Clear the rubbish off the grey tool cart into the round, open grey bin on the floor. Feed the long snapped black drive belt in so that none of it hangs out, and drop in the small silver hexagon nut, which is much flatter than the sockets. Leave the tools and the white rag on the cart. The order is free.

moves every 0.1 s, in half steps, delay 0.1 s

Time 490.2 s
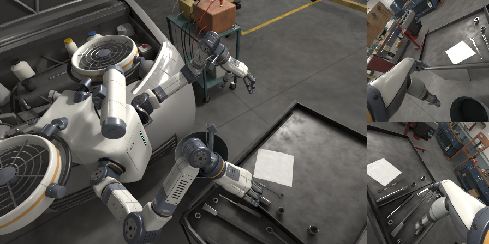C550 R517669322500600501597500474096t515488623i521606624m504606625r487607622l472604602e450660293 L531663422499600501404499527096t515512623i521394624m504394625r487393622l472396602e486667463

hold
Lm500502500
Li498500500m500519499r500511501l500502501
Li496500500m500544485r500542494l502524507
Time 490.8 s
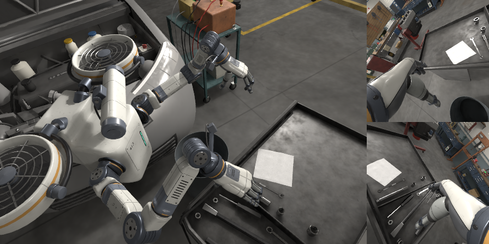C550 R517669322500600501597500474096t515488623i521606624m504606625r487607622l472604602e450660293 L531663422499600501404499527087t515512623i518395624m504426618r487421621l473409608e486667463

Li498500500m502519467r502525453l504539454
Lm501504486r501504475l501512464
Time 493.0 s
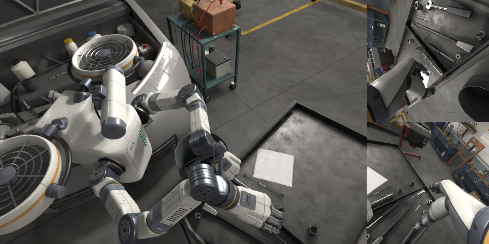C550 R525659301511599506596491474096t515488623i521606624m504606625r487607622l472604602e447658292 L510694345508583556436461566022t515479625i515428625m506456575r490460566l478461560e485653401

R504494489502500498500 L493570474508510500500
R504496491 L496558497504506501500
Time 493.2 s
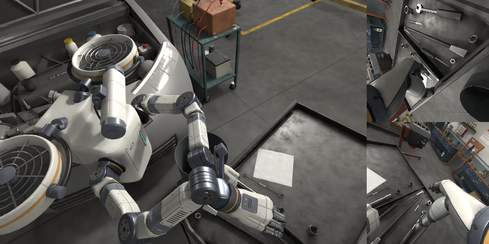C550 R526658299511599507596491474096t515488623i521606624m504606625r487607622l472604602e447657292 L509701342510580559439458567022t515479625i515428625m506456575r490460566l478461560e484657397

R503498494500500498500 L500534508
L501514506
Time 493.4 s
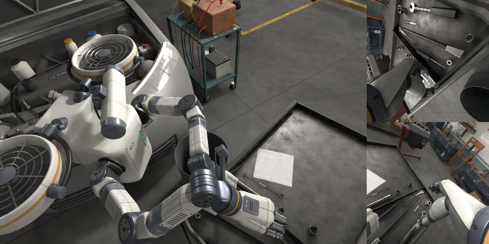C550 R526658299512599507596491474096t515488623i521606624m504606625r487607622l472604602e447657292 L509706343510580559440458568022t515479625i515428625m506456575r490460566l478461560e486659399

R500500500
L500500500
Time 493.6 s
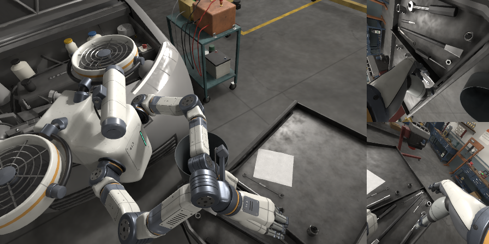C550 R526658299512599507596490474096t515488623i521606624m504606625r487607622l472604602e447657292 L509706343510580559440458568022t515479625i515428625m506456575r490460566l478461560e486659399

hold
L501510504
L502526511
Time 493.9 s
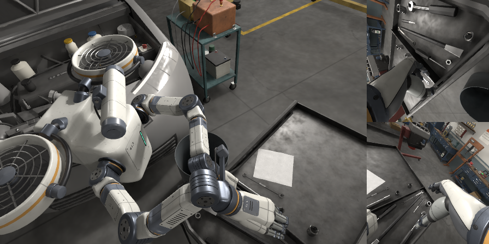C550 R526658299512599507596490474096t515488623i521606624m504606625r487607622l472604602e447657292 L509707344510580559440458568022t515479625i515428625m506456575r490460566l478461560e486659399

L503538515
L503540517
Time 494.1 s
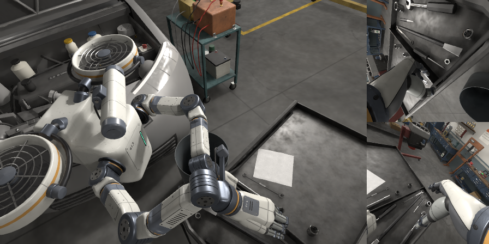C550 R526658299512599507596490474096t515488623i521606624m504606625r487607622l472604602e447657292 L509711345510580559440458568022t515479625i515428625m506456575r490460566l478461560e488661401

L503538517
L503532515
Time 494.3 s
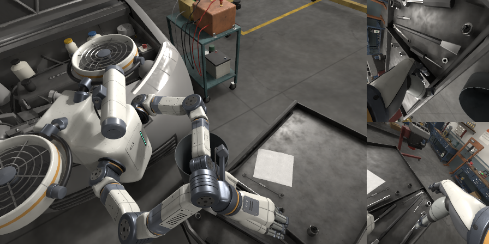C550 R526658299512599507596490474096t515488623i521606624m504606625r487607622l472604602e447657292 L509715347510580559440458568022t515479625i515428625m506456575r490460566l478461560e489663403

L502522509
hold
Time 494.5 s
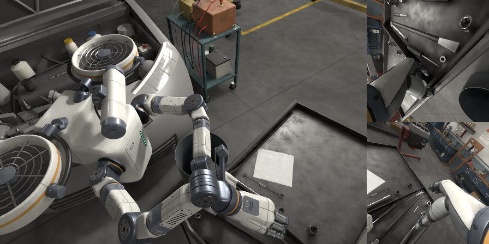C550 R526658299512599507596490474096t515488623i521606624m504606625r487607622l472604602e447657292 L510717348510580559440458568022t515479625i515428625m506456575r490460566l478461560e490664404

L500502500
hold
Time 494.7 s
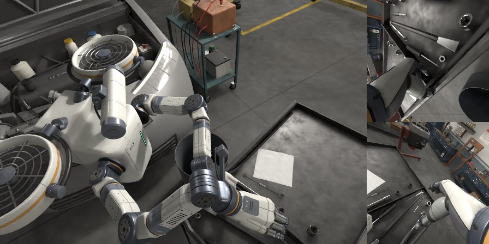C550 R526658299512599507596490474096t515488623i521606624m504606625r487607622l472604602e447657292 L510718348510580559440458568022t515479625i515428625m506456575r490460566l478461560e490664404

Lt500497500i500501500
Lt500493500i500505500
hold
